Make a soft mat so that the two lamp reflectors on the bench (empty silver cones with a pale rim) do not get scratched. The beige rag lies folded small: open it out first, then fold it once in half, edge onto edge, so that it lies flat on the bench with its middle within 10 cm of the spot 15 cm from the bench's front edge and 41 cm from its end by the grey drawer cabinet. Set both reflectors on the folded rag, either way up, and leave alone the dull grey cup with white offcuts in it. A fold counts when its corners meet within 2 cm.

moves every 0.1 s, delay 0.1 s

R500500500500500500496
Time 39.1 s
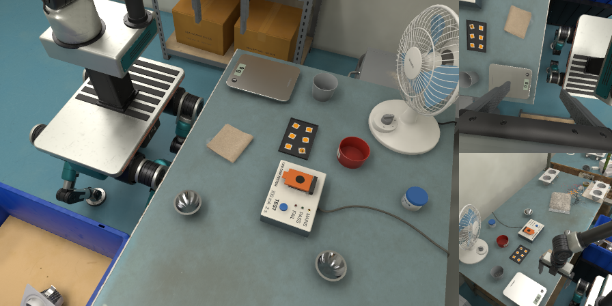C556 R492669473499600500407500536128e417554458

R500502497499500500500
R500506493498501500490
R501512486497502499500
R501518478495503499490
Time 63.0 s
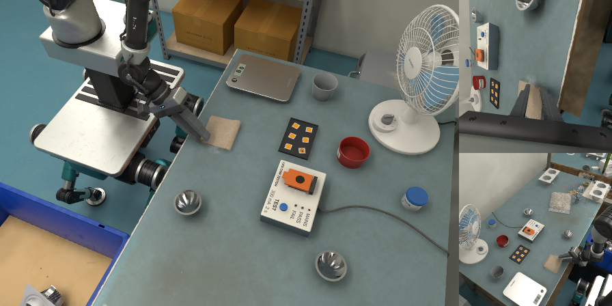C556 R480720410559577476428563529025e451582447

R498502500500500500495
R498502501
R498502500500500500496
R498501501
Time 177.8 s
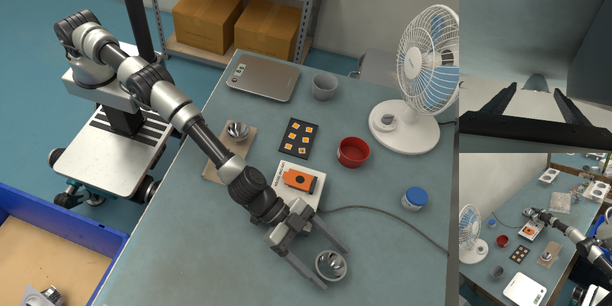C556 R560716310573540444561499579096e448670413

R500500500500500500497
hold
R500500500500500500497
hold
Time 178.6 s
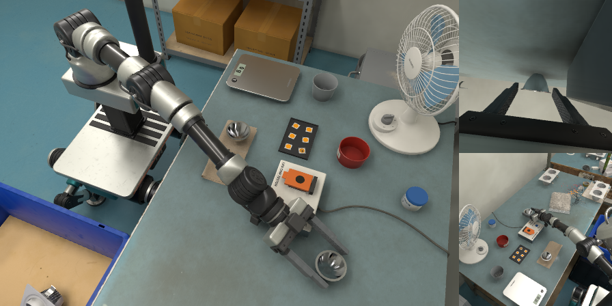C556 R560716310573539444561499579087e448670413

R500500500500500500497
hold
R500500500500500500497
hold
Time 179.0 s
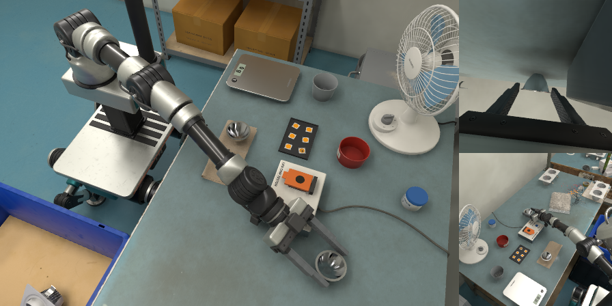C556 R560716310573539444561499579078e448670413

R500500500500500500497
hold
R500500500500500500497
hold
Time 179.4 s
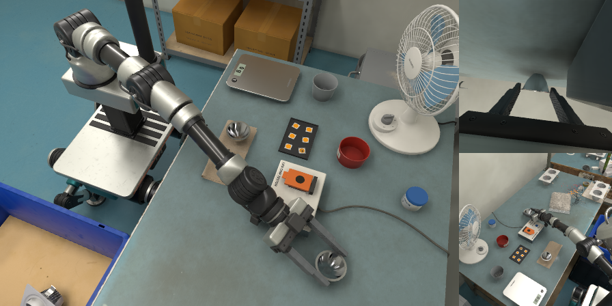C556 R560716310573539444561499579072e448670413

R500500500500500500497
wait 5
R500495500
R499489500
R498481501500499500500
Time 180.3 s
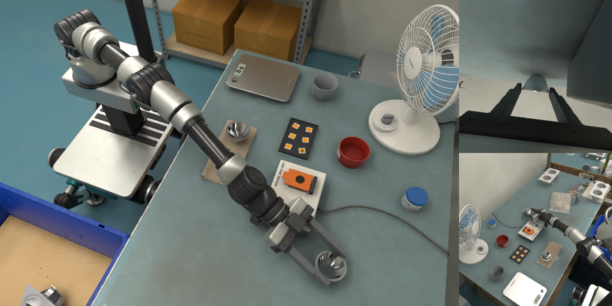C556 R560715310573540444561499579071e448670413

R495476503500498500500
R490470506500495500500
R485466510500493500500
R482467517501490500500
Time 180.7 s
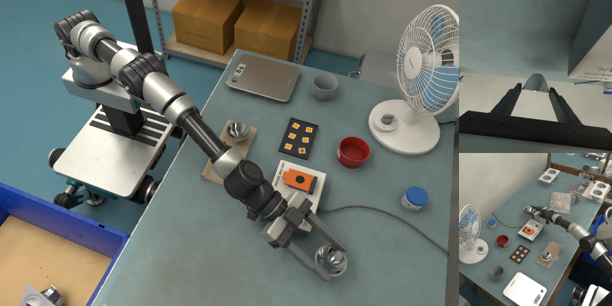C556 R559708311574539445560499580071e446661412

R480472523501489500500
R478480528500488500500
R476487531500487500500
R474491533500486500500
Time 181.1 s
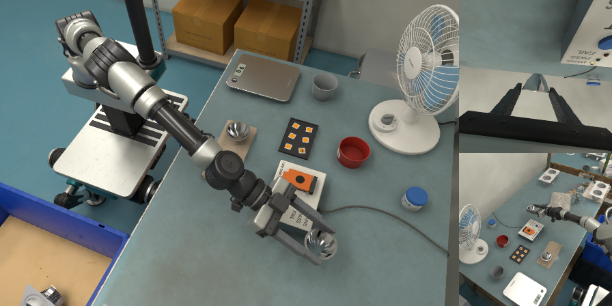C556 R551698319580539455549499587071e431646406

R473493534500485500500
R471496535501486500500
R470499535501487500500
R470501536501488500500
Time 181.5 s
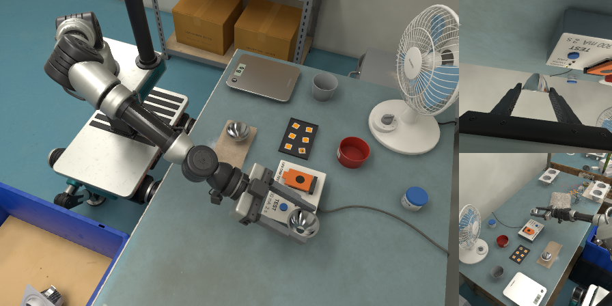C556 R542695330587539469534500594071e413639400

R470503536500489500500
R471503536500489500500
R471504535500489500500
R471505535501489500500
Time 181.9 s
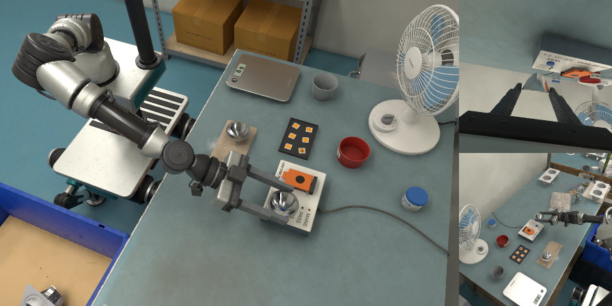C556 R533695341590539478523500597071e398636398

R471505535501490501500
R471506535501490501500
R472506536501490500500
R472508535501491500500
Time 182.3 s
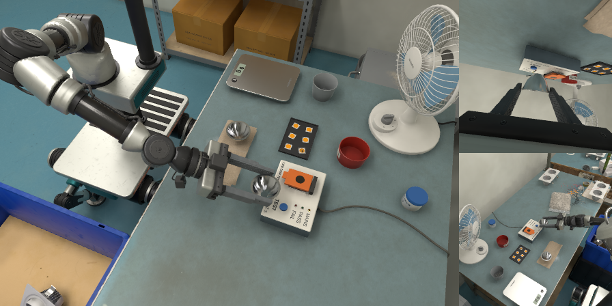C556 R523696355591539491510500599071e387633399

R472510535501491500500
R473511535501492500500
R473512536500492500500
R474512536500492500500
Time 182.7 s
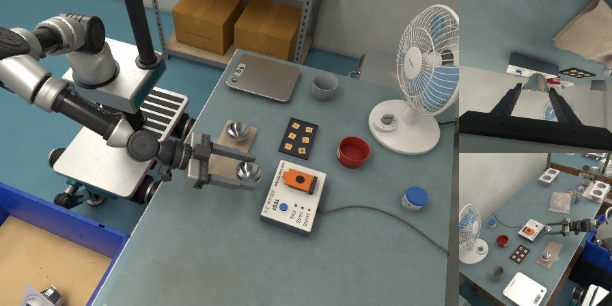C556 R513699367592539500501499600071e376632399

R473513535500492500500
R474515533501493500500
R474518530501493500500
R478521526
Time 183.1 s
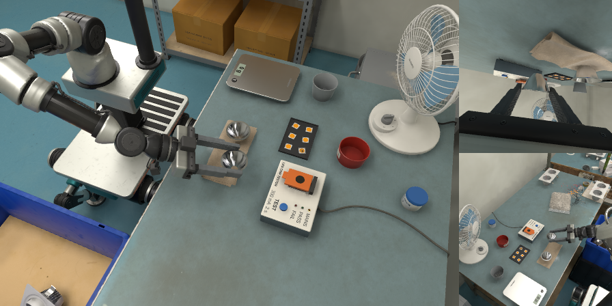C556 R504704379592539507492499600071e367633400

R483522520500496501500
R489520513
R494516507
R497511503
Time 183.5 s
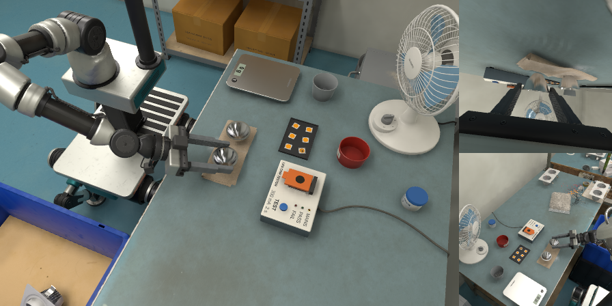C556 R499711386591540511488499599071e361637400

R499505501500499500500
R500502500
hold
hold
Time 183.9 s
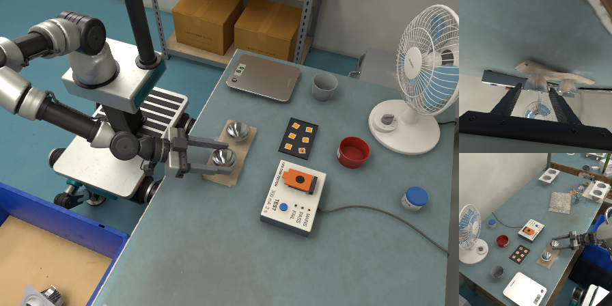C556 R498713386591540512487499599071e360639399

hold
R500501500
R500502500
R500503500
R500503500
R500503500
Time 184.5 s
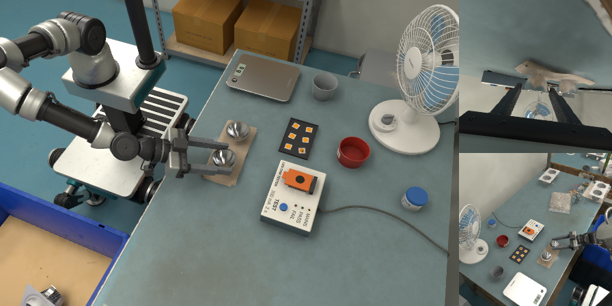C556 R498713386591540512487499599071e361640399

R499503500
R500503500
R500503500
hold
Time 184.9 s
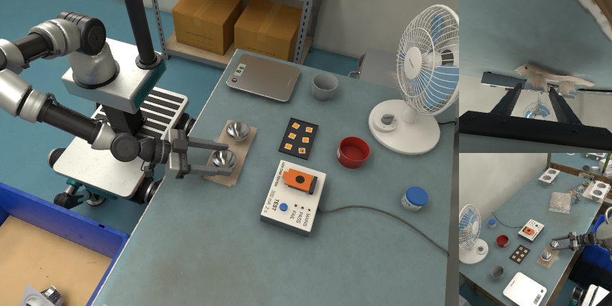C556 R498714386591540512487499599071e360641398

R500502500
hold
hold
R500501500
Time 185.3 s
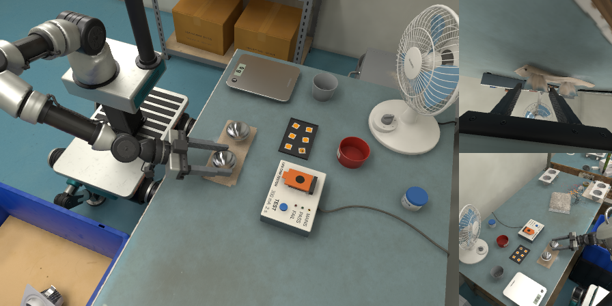C556 R498715386591540512487499599071e360641398

hold
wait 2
R500500500500500500505
hold
hold
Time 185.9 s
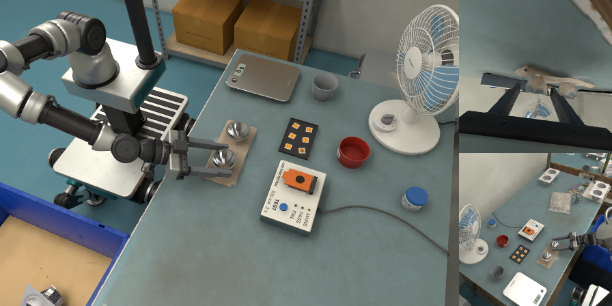C556 R498715386591540512487499599076e360642398

hold
R500500500500500500510
hold
R500500500500500500510
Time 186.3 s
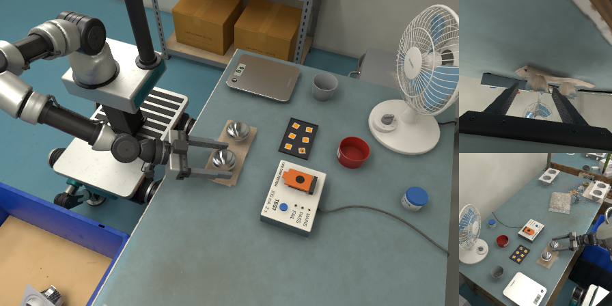C556 R498715386591540512487499599086e360642398

hold
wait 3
R499497500
R497493500
R493487500
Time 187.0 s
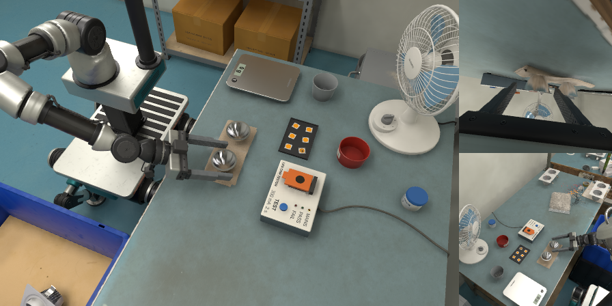C556 R498715386591540512487499599096e360642398

R490482499
R486478498
R484476496
R482475495
